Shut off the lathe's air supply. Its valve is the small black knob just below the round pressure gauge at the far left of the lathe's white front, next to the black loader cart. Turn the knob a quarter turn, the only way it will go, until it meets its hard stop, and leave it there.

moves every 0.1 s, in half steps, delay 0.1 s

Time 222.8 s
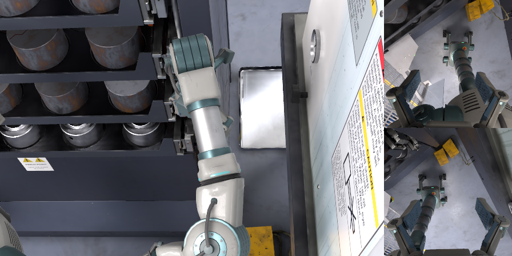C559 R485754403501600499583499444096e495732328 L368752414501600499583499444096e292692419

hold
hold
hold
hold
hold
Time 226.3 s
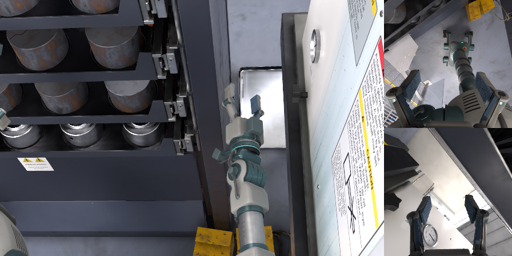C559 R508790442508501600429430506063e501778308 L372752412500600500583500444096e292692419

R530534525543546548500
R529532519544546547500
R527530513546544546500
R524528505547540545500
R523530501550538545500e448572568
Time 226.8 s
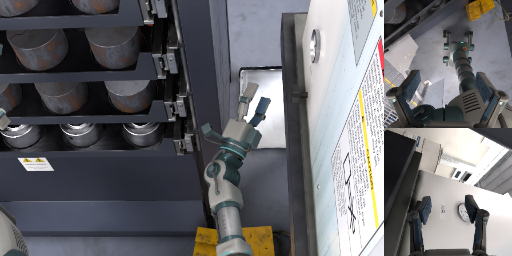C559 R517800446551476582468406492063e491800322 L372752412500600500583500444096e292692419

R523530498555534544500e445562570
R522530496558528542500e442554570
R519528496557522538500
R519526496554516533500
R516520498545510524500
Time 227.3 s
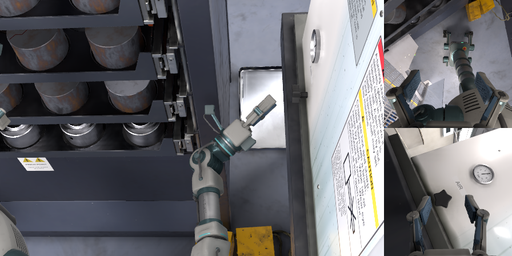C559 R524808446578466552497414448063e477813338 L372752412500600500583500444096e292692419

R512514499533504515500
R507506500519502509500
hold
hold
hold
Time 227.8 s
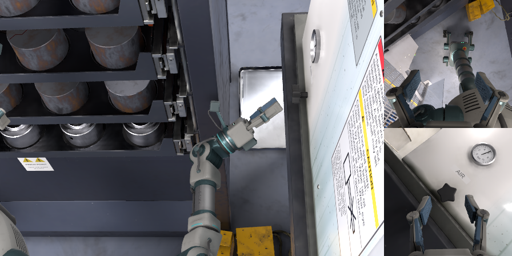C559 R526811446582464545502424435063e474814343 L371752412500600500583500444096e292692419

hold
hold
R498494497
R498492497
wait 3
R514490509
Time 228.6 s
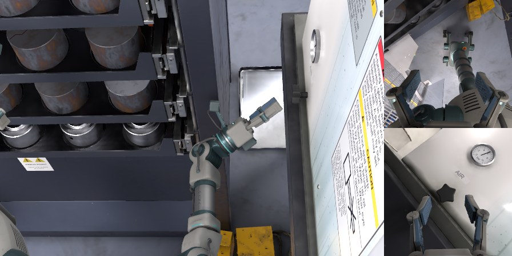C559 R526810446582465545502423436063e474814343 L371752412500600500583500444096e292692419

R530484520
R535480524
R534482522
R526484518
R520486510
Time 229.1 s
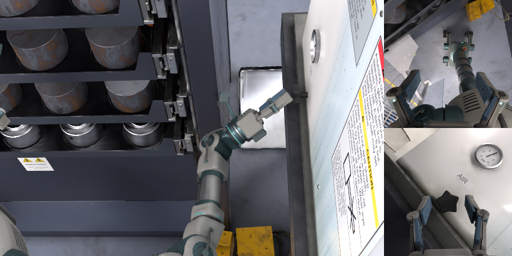C559 R534807451582464544501424435063e473809351 L372752413500600500583500444096e292692419

R511490505
R506492501
R503496500
hold
hold
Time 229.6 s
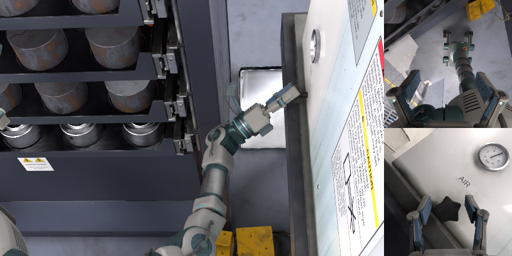C559 R537806453582464545502423436063e473807353 L371752412500600500583500444096e292692419

R498496497500500500460
R498496497500500500460
R498496497500500500460
R499496496500500500460
R500496497500500500490
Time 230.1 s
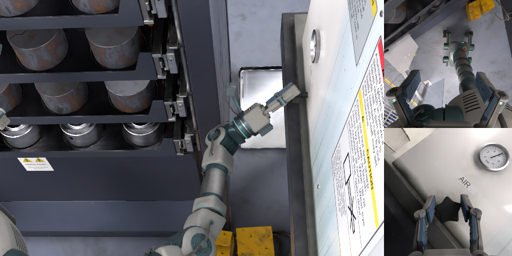C559 R536806453582464545502423436047e473807353 L371752412500600500583500444096e292692419

R500496497500500500490
R500496497500500500490
R499498498490498500500
R499498498480498500500
R500500497473498500500
R500500497467498502500
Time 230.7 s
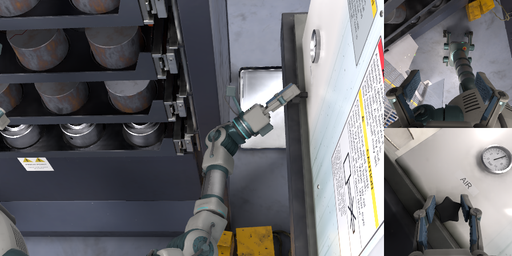C559 R536806453582469549502417444047e475808349 L371752412500600500583500444096e292692419

R499500498464498502500e524490475
R499500498461498501500
R499500498460496502500
R500500497462496503500
R500500497462496503500
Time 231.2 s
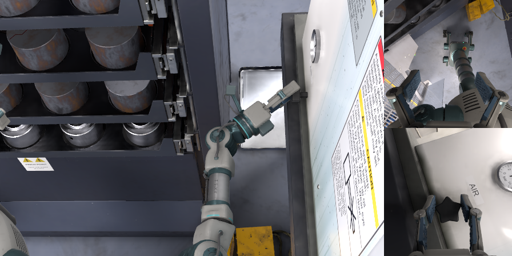C559 R536807454581489558504403476047e482805343 L371752412500600500583500444096e292693419

R500500497461498504500
R500500497461498504500
R500500497462498503500
R500500497462498503500
R500500497461498504500
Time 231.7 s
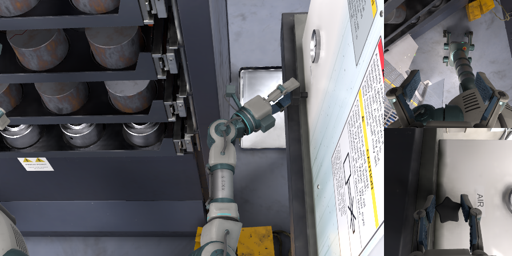C559 R536808454580512559506401513047e486798341 L371752412500600500583500444096e292693419

R500500497461498504500
R500500497461498504500
R499500496461500504500
R499500496462500503500
R499500496462500503500
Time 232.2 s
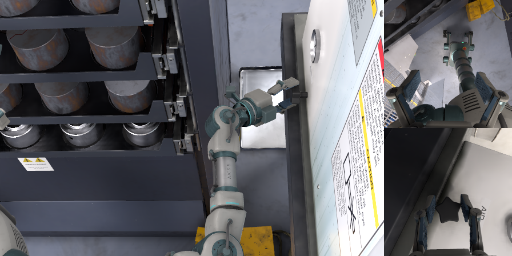C559 R536809453578534552506413549047e488790345 L371752412500600500583500444096e292693419

R499500496464500504500
R499498496465500503500
R500498497468502504500e489468533
R500498497472502503500
R500498497478502504500
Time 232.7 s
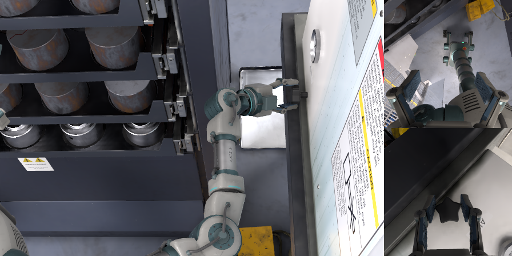C559 R536809453576550541506431573047e488784350 L371752412500600500583500444096e292692419

R500498497482502503500
R500496497484502502500
hold
hold
R500498497494500499516
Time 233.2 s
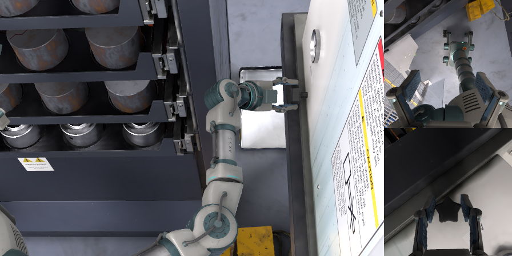C559 R536809453576555534507441580047e486781354 L371752412500600500583500444096e292692419

hold
hold
hold
R498494497
R486486491
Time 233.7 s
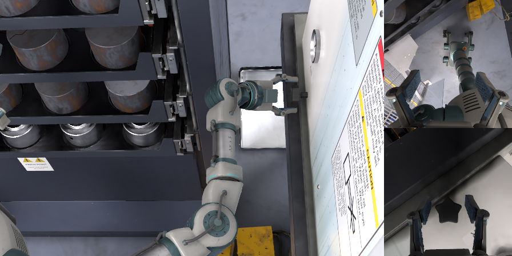C559 R536810453576556533506443582063e486781355 L372752412500600500583500444096e292692419

R471476484
R458466469
R449460453
R449458433
R451460417
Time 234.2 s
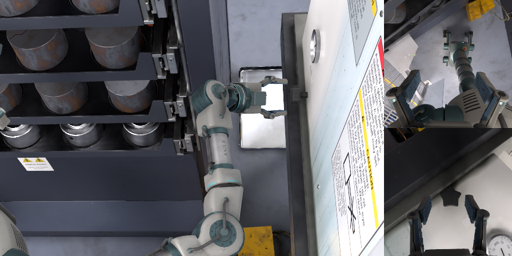C559 R526802445576555534506442582063e492780345 L371752412500600500583500444096e292692419

R457466410
R464474417
R474480437
R484488457
R492494479498502501500
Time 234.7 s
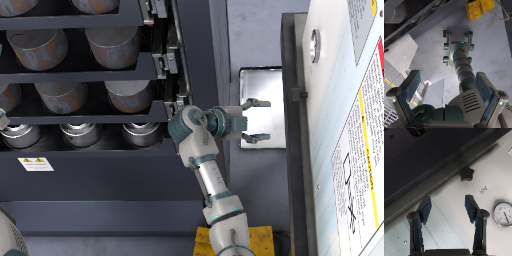C559 R517795426576555534506442581063e497780331 L372752412500600500583500444096e292692419

hold
hold
hold
hold
hold
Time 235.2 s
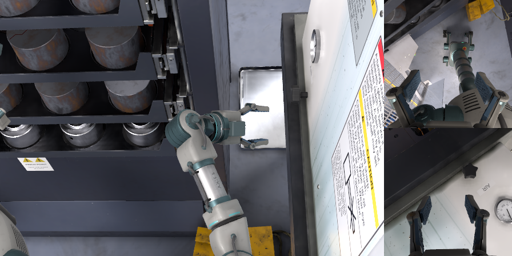C559 R516795423576556533507443582063e497780330 L372752412500600500583500444096e292692419

hold
hold
hold
hold
hold
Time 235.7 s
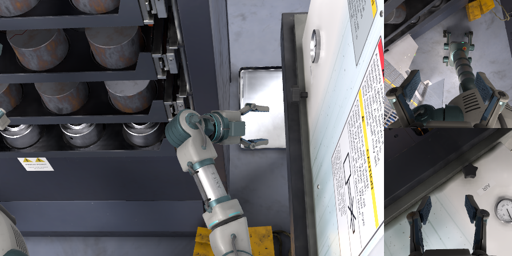C559 R516795423576556533507443582063e497780330 L372752412500600500583500444096e292692419

hold
hold
hold
hold
hold
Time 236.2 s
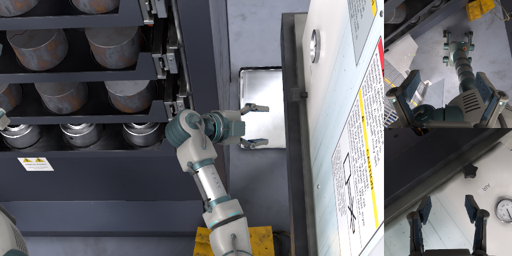C559 R516795423576556533507443582063e497780330 L372752412500600500583500444096e292692419

done
